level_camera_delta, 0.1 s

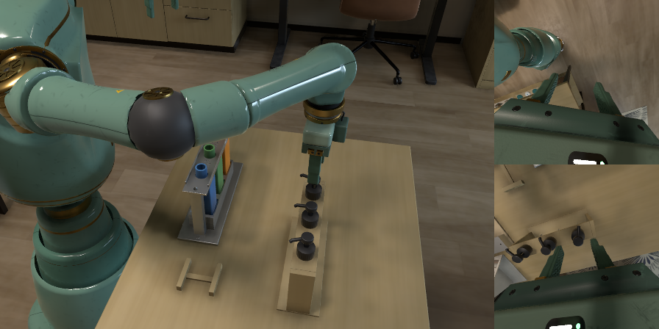R 129 575 654, 1 100 0, 27 0 96, 52. L -223 483 1184, -9 99 9, 71 0 70, 68. Base. Camera 776, 0 66 75, 100 0 0

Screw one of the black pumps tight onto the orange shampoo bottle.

R500504501500500500500 L500500500 B500500500
